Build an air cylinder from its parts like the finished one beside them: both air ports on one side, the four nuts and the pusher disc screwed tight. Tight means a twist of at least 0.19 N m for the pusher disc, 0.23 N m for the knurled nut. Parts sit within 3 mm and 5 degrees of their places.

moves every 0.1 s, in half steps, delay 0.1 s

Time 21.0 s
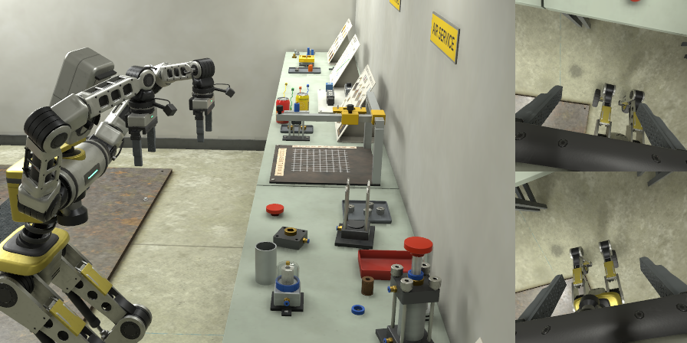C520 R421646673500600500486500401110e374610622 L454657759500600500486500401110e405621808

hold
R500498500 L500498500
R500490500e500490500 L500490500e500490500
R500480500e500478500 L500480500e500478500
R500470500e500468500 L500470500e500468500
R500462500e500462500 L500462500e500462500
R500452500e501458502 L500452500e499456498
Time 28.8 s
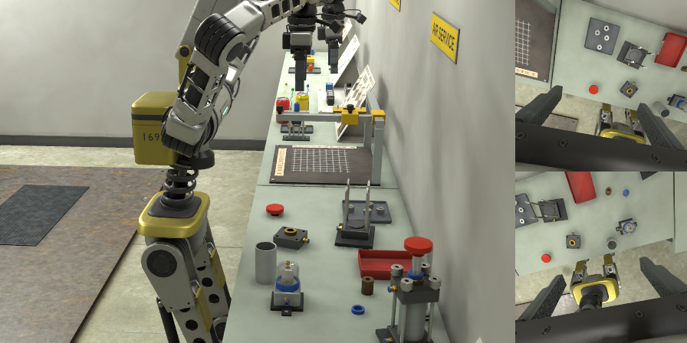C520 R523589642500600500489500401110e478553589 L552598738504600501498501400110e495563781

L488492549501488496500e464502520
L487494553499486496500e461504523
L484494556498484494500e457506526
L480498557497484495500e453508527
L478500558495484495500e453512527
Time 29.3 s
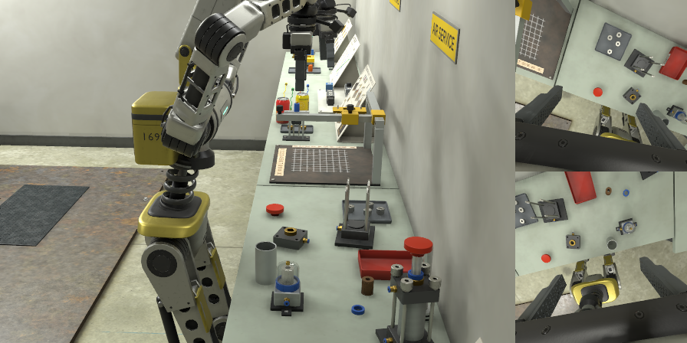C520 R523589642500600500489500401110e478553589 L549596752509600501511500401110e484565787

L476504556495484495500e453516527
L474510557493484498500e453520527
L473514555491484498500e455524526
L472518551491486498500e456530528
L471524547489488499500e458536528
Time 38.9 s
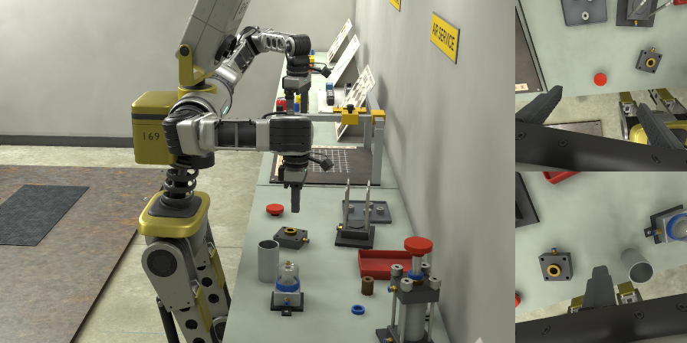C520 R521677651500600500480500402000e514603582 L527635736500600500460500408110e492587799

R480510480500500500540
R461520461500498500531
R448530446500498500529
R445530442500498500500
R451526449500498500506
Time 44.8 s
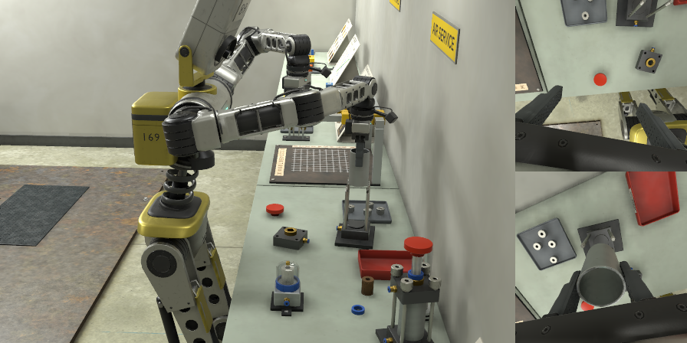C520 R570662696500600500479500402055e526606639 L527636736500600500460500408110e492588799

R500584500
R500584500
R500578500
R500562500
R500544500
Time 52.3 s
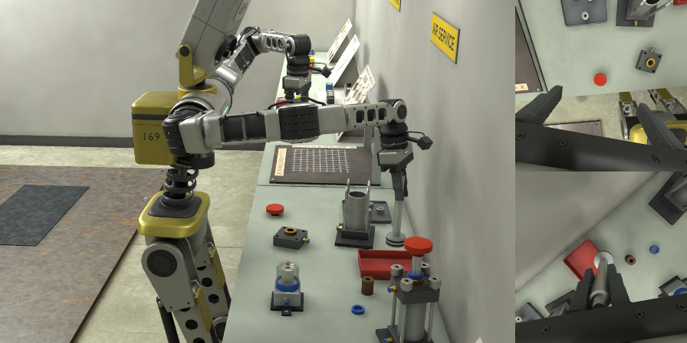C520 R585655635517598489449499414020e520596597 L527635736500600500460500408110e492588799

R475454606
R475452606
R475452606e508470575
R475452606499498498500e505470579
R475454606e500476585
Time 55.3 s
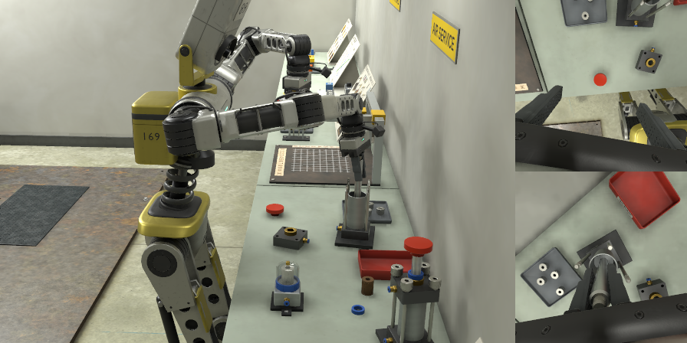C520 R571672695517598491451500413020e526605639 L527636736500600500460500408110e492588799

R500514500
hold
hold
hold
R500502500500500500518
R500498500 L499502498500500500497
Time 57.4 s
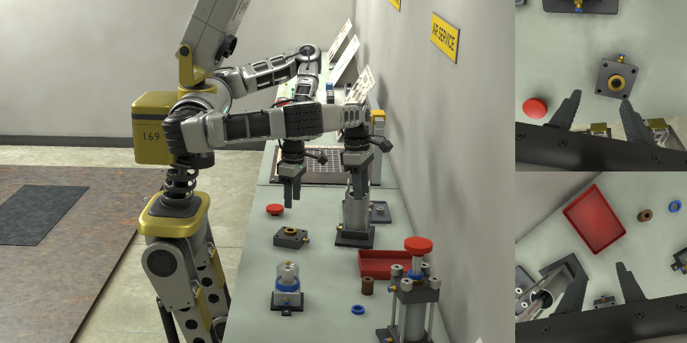C520 R565670650511599495456500410044e519601591 L521693692499600501460500408057e537599748

R487556396502498506503 L498530478
R487556396502498506500 L499512490
R487556398502498506500 L499504496499498498497
R487556396502496506500e454522444 L500500500499500498497
R485556396502496506503e456520452 L501500502500500500500
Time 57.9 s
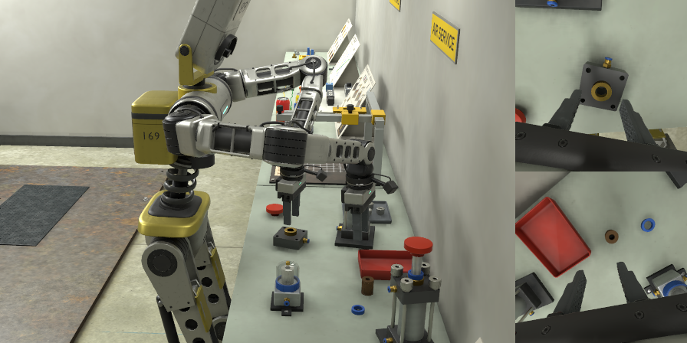C520 R561685621505600497458500409047e507609573 L521699687500600500460500408054e539602744

R486558400501498504500e460526459
R487562406501498504500e464528466
R489564422503498505500e478528481
R493560444501498504500
R496544470501498502500
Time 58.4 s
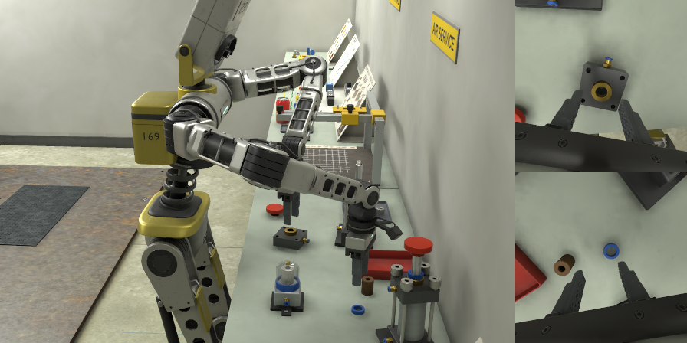C520 R557702597501600500461500408050e500616566 L521699688500600500461500408054e539602744

R499526490
R499512498
R500504500
hold
hold
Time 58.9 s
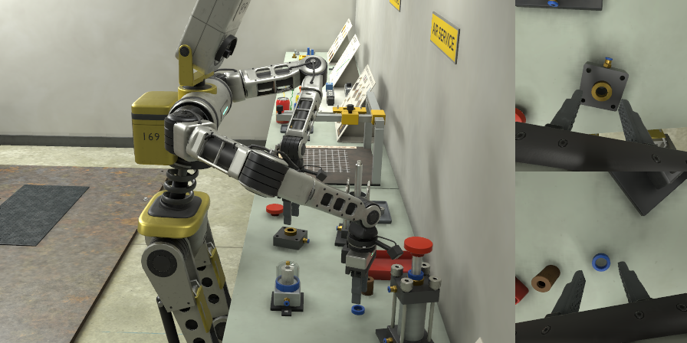C520 R557707594500600500462500408050e500618566 L521699688500600500461500408054e539602744

L499512498
L499524498500500500496
L498538499
L498546501500500500497
L498536501
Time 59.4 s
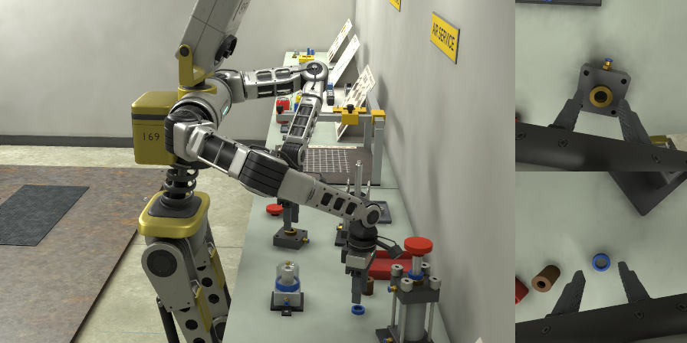C520 R557707594500600500462500408050e500618566 L520706687500600500460500408050e539608742

L500520500e501526504
L502510499e500520508
L500506500500500500460e501520510
L500500500500500500460
L500500500500500500490
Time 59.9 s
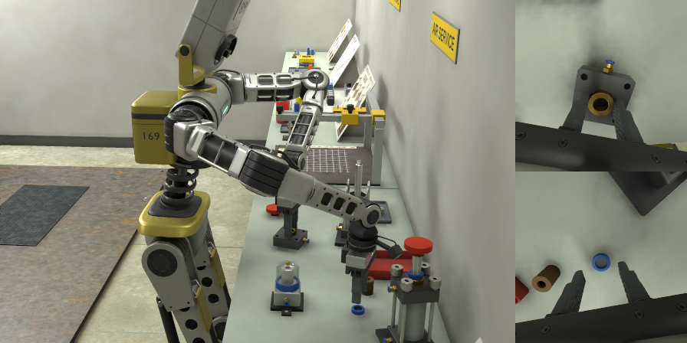C520 R557707595500600500461500408050e500618566 L520709687500600500460500408036e540613743

L500500500500500500490
L500500500500500500490
hold
L500498500
L500486500
L500466500
L499434498
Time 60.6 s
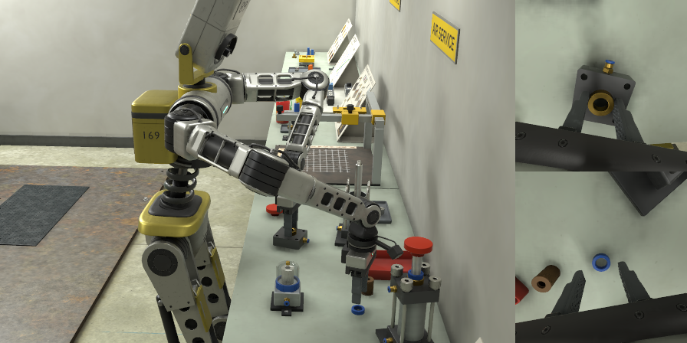C520 R557707595500600500462500408050e500618566 L520708688500600500460500408036e539611744

L499404498
L500388500
L500382500
L504380501500492500500e473426532
L511380501500480500500e470430533
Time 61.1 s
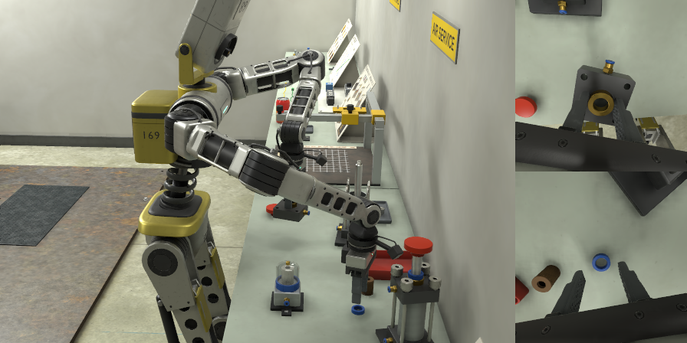C520 R557707594500600500462500408050e500618566 L521681688500600500461500408036e535593752

L524390504500456500500e468440534
L538404504500434500500e470452529
L545424506500420500500e473462524
L548440508499416498500e477468516
L548456508499416498500e482474511
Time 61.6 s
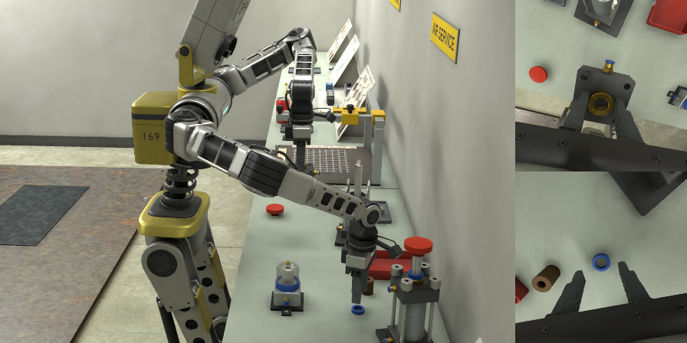C520 R557707594500600500462500408050e500618566 L529656689499600500514500401036e528580759

L548464508500414500500e485476506
L548470508500414500500e486478502
L548472508499416498500e489482499
L548476508499416498500e491484496
L548478508499414498500e492482492
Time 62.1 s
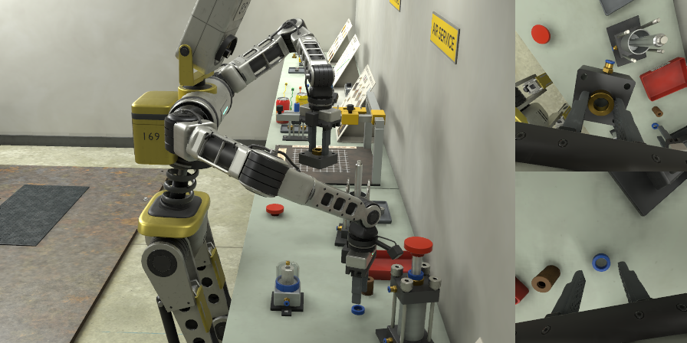C520 R557707594500600500461500408050e500618566 L542647691500600500581500441036e524575759

L547478506500414500500e493482489
L545478506500414500500e493484488
L546478508499414498500e493484488
L546480508499414498500e494486485
L545482506500414500500e497486480
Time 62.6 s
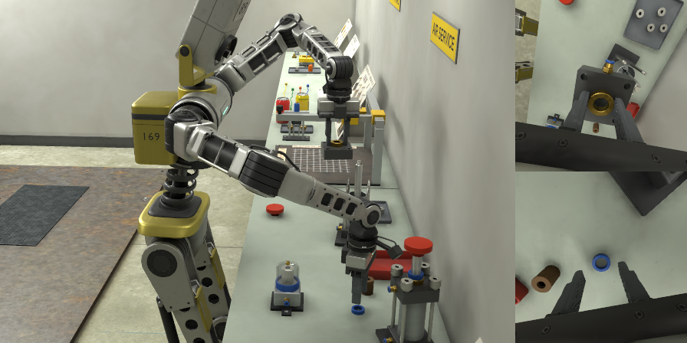C520 R557707595500600500462500408050e500618566 L555642693500600500598500519036e523571756

L543486507500414500500e499488480
L541488508499416498500e501490479
L539492508499416498500e507504488
L535502507500418500500e511512489
L530512504500424500500e517520493
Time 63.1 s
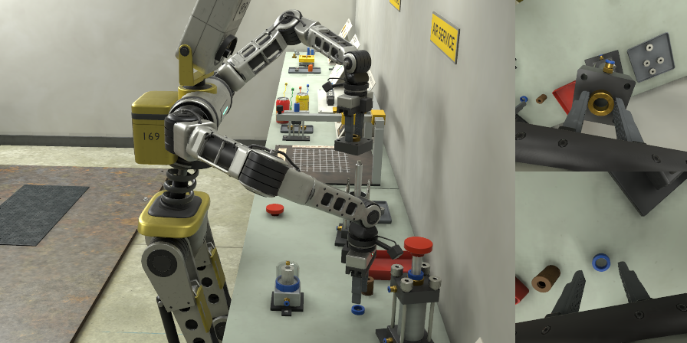C520 R557707594500600500461500408050e500618566 L566640695500600499554500584036e524571752

L518514504500446500500e514518498
L507510502500470500500
L501504502500488500500
hold
hold
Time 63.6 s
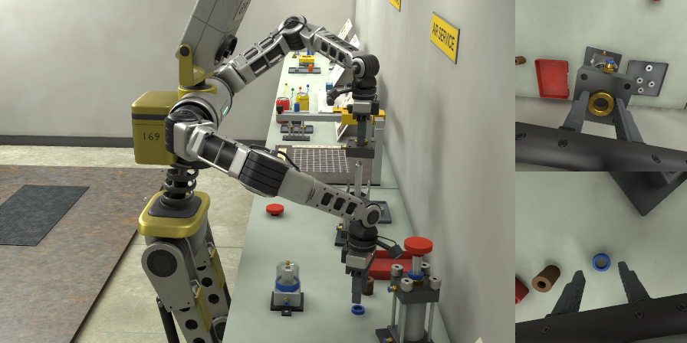C520 R557707595500600500462500408050e500618566 L570644696500600500522500598036e526573751

L498508501500500500500
L496522499
L498528499
L500528500
L498530501e511520503
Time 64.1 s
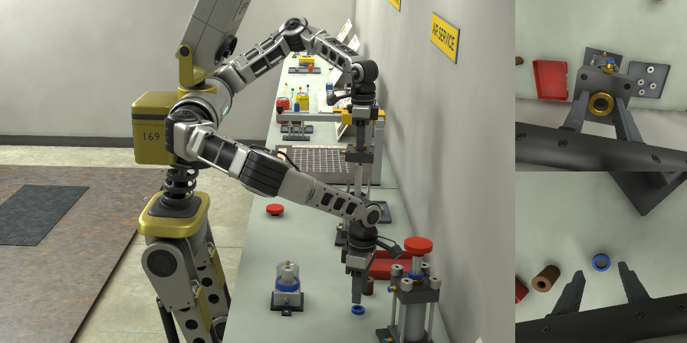C520 R557707594500600500462500408050e500618566 L569649696500600500522500598036e527576751

L498534501e515528508
L500546500500498500500
L499556498
L499548498
L500532500
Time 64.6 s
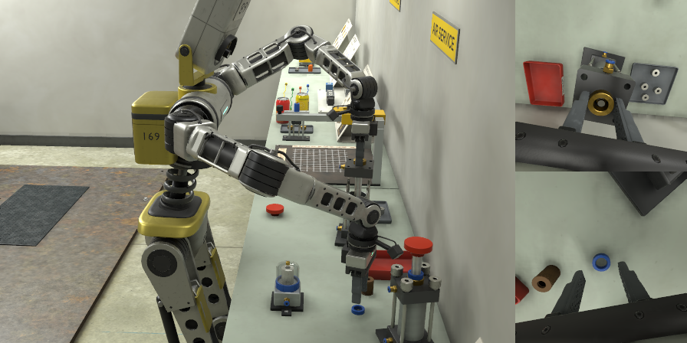C520 R557707594500600500461500408050e500618566 L569662696500600500521500598036e531583752

L500520500
L500514500
L500512500
L500510500
hold
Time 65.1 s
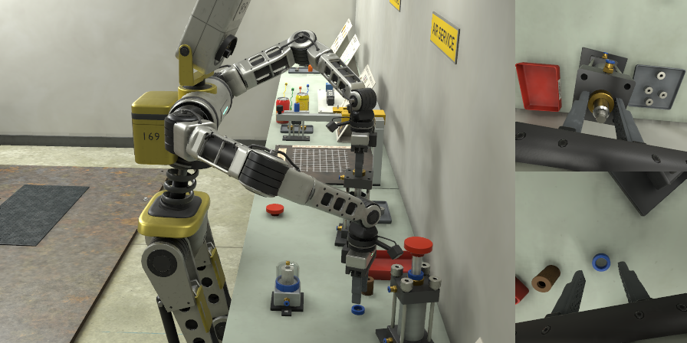C520 R557707594500600500462500408050e500618566 L569667696500600500521500598036e532585751

hold
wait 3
L499494498
hold
hold
hold
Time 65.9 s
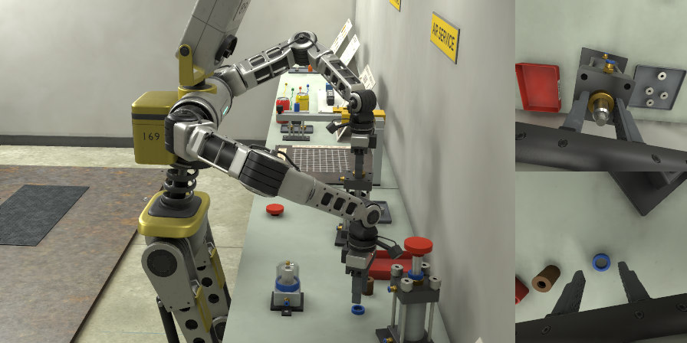C520 R557707595500600500462500408050e500618566 L569668696500600500521500598036e532585751

L500500500
L500504500
L500506500
L500508500
L500508500e506518507
L500510500e506522509
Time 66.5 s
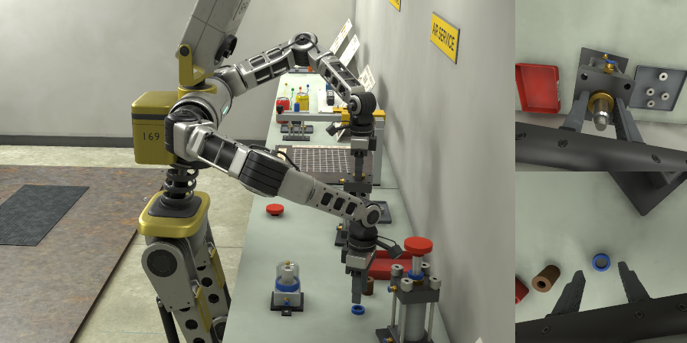C520 R557707594500600500462500408050e500618566 L569670696500600500521500598036e533587752

L500508500e503514505
L500508500
L500508500
L500508500
L500508500
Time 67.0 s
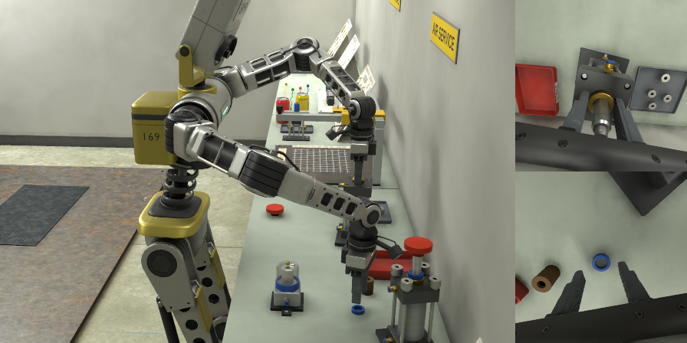C520 R557707595500600500462500408050e500618566 L569673696500600500521500598036e534590752

L500508500
L500506500
hold
hold
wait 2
L500502500500500500510
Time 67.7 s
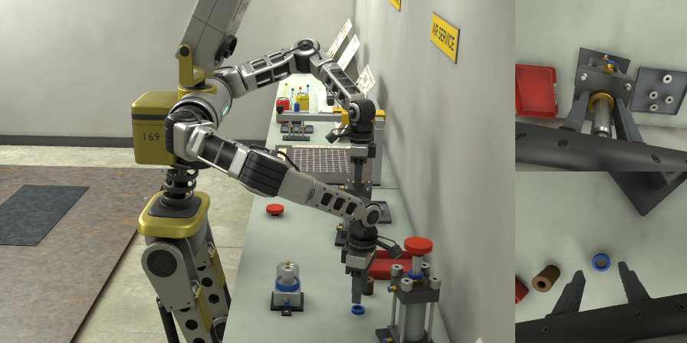C520 R557707594500600500461500408050e500618566 L569675696500600500521500598036e534591752

hold
L500502500
hold
L500494500
L500480500
L500456500
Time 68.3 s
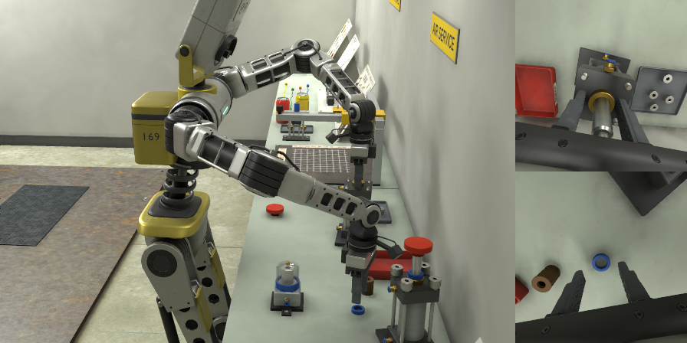C520 R557707594500600500462500408050e500618566 L569674696500600500521500598046e534590752

L498430501
L501408504
L503396510500496500500
L512424530500486500500
L525484564500472500500
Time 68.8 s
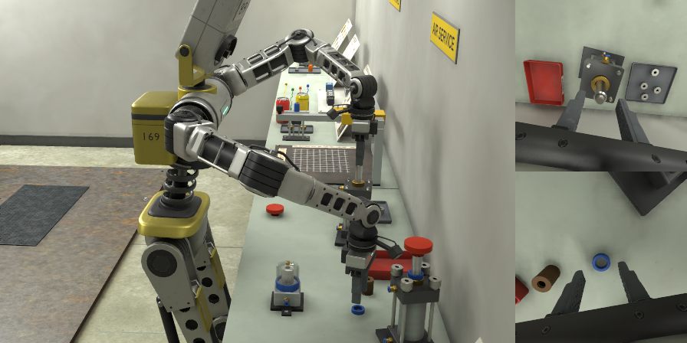C520 R557707594500600500462500408050e500618566 L570652697501600499518500598046e529581756

L533538584501464502500e492514541
L533566584501464502500e499534542
L531576579500464500500e503552543
L528582575502466499500e503562543
L527584571502466499497e503562534
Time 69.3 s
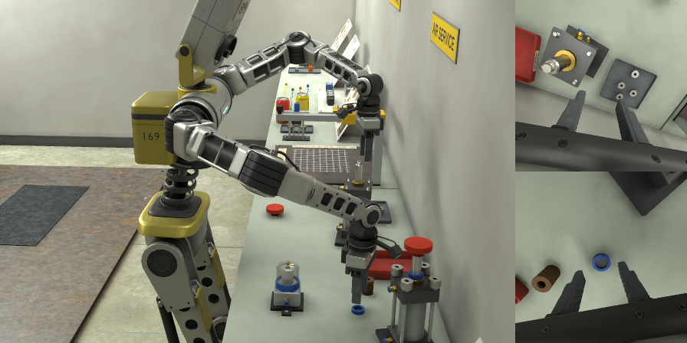C520 R557707594500600500462500408050e500618566 L578665719500600500486500599046e529592768

L524590566500466500497
L521596554499466498500
L517602541499468498500e508560506
L512598528500472500500e508562500
L507584517500476500500
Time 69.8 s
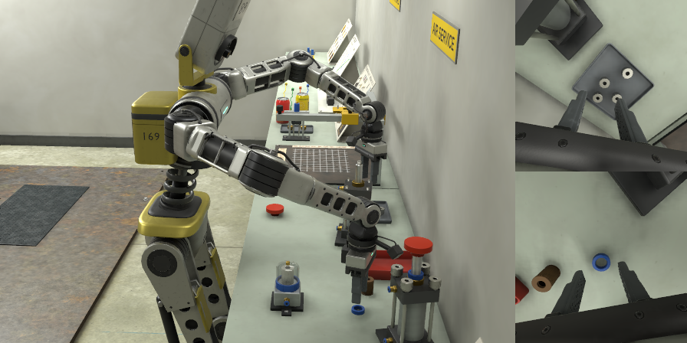C520 R557707594500600500462500408050e500618566 L584691733500600500456500590043e530608771

L504560507501484498500
L501536502501490498500
L500518500
hold
hold
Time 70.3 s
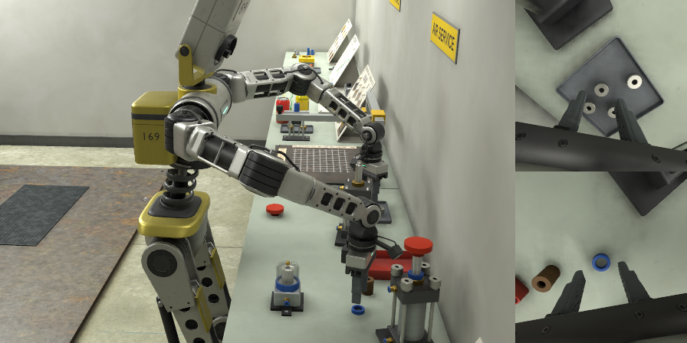C520 R557707594500600500462500408050e500618566 L585703735500600500446500584043e531613769

hold
L500510500
L500524500500500500496
L498538499
L498544499
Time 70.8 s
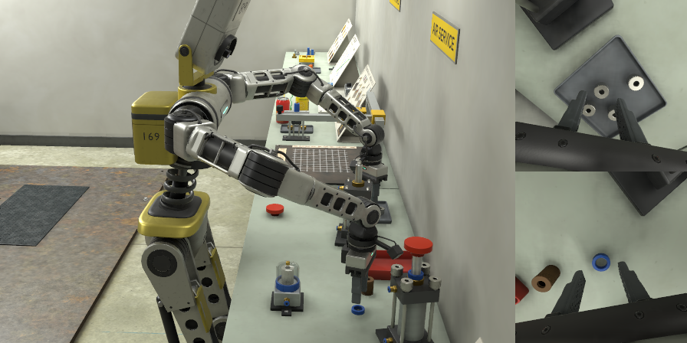C520 R557707594500600500462500408050e500618566 L585706735500600500447500585039e532616768

L500534500
L500520500
L500508500
L500504500500500500461
hold
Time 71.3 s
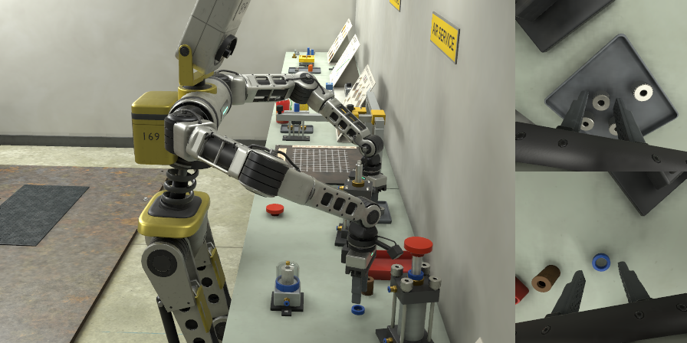C520 R557707595500600500462500408050e500618566 L584713735500600500447500585038e533619767

hold
hold
L500498500
L500486500500498500500
L499466498500494500500
L490436494500488500500
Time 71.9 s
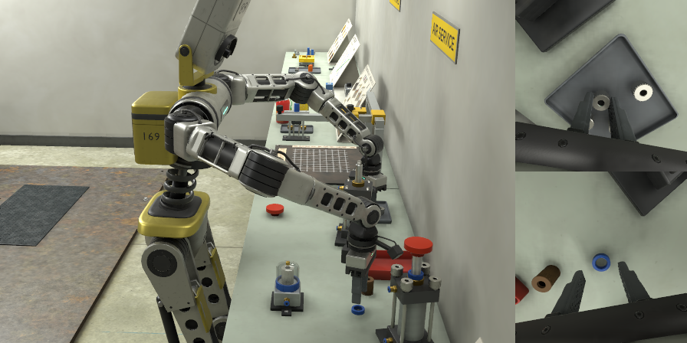C520 R557707595500600500462500408050e500618566 L584711735500600500446500584024e532617768

L480410487500484500500
L463400477500482500500
L446400467499480502500
L433406458499480502500e477438521
L429412451501480502500
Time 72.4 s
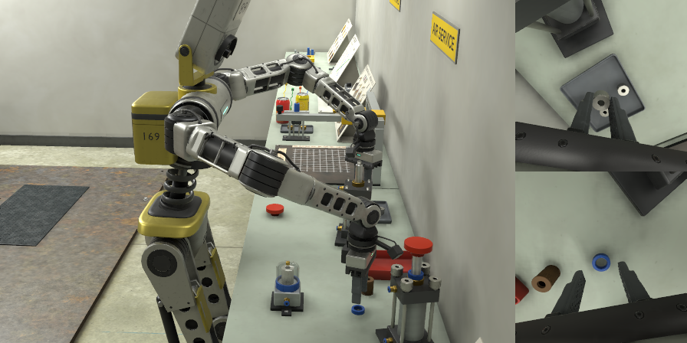C520 R557707594500600500462500408050e500618566 L575687729501600500433501574024e526601776

L435414443501480502500
L447414433501478502500
L461414424501478502500
L475414416501480502500
L491416411498480501500
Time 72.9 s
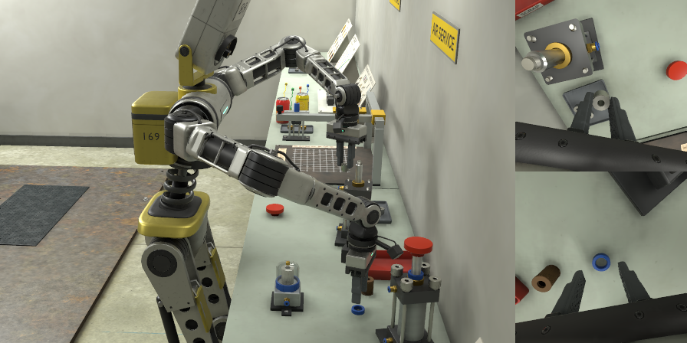C520 R557707595500600500462500408050e500618566 L561663712500600500420500559024e526588770

L500428409498478501500e516456427
L502470417500476500500
L502518431500474500500
L502558462498478501500
L501574489498484501500
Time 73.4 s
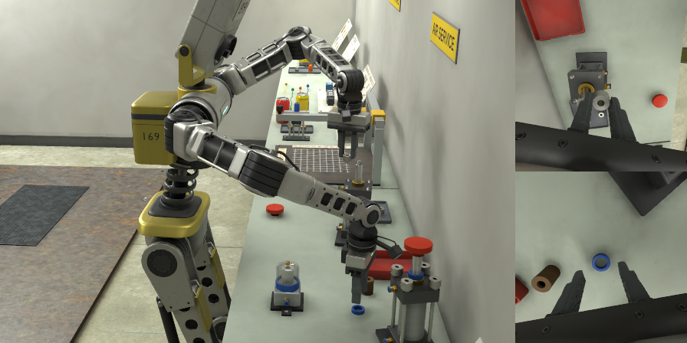C520 R557707594500600500461500408050e500618566 L560655690500600500409500540024e531584753

L500560500500490500500
L500532500
L500512500499498498500
hold
L501500502
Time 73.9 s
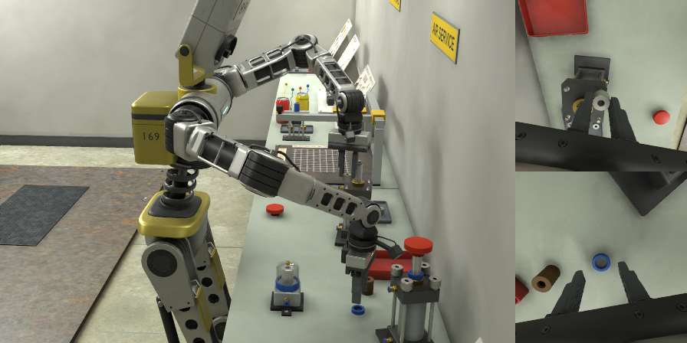C520 R557707594500600500462500408050e500618566 L560666690500600500406500534024e533587752

hold
hold
hold
L500508500
L498516501
L498518501
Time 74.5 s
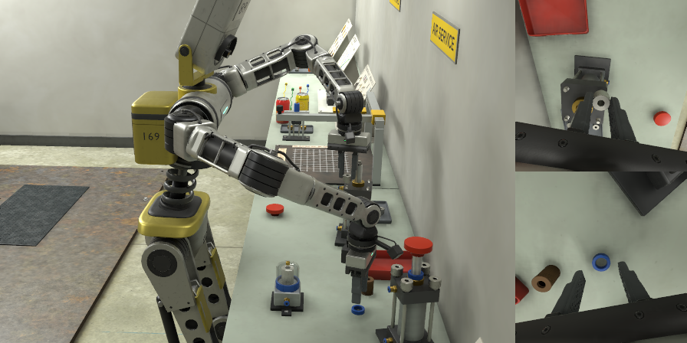C520 R557707594500600500462500408050e500618566 L560668690500600500406500534024e533588752

L500514500
L500512500
L500508500500506500500
L499506498500542500500
L499506498501582502500
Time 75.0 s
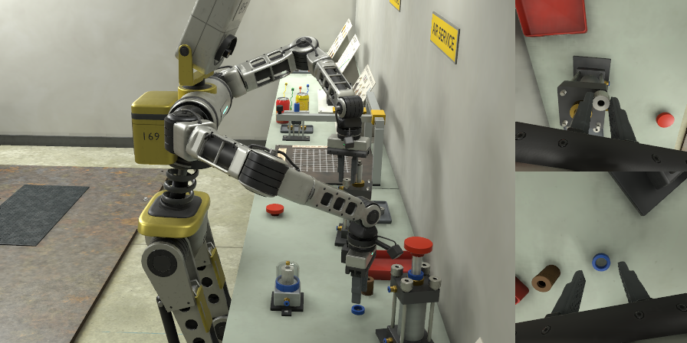C520 R557707595500600500462500408050e500618566 L560670690501600500411500546024e534590752

L500506500501602502500
L500506500500604500500
L500506500500604500500e503512503
L500506500500604500500
L500506500500604500500
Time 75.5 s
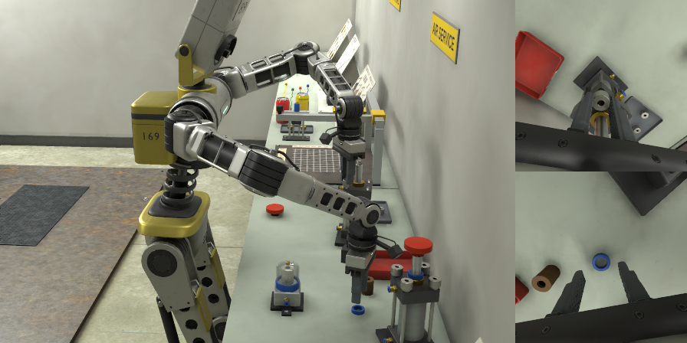C520 R557707595500600500462500408050e500618566 L560670690500600500485500599024e535593754

L500506500500606500500
L500506500500606500500
L500506500501604502500
L500506500501604502500e502510501
L500506500500604500500
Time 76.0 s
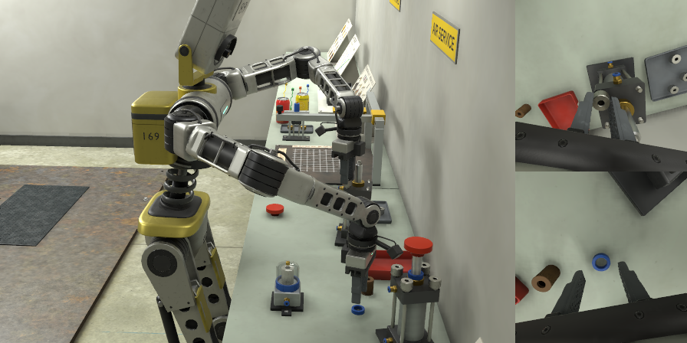C520 R557707595500600500462500408050e500618566 L560670690500600500573500568024e535597755

L499506498500606500500
L499506498500606500500
L499506498500604500500
L500506500501604502500
L500506500501604502500e501508502
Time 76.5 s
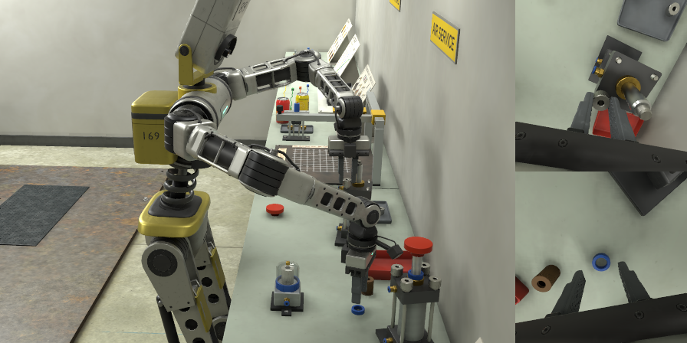C520 R557707595500600500462500408050e500618566 L560670690500600500598500479024e536600756

L499506498500604500500
L499506498500606500500
L499506498501606502500
L499506498501604502500
L499506498501604502500e501506502
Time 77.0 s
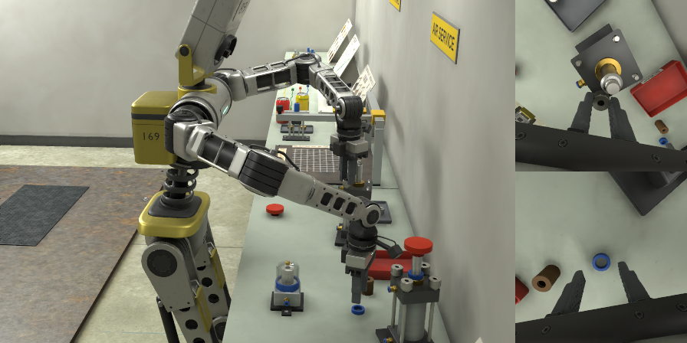C520 R557707595500600500462500408050e500618566 L560671690500600500538500408024e536602757

L499506498501606502500
L499506498500606500500
L499506498500604500500
L499506498501596502500
L499506498501562502500
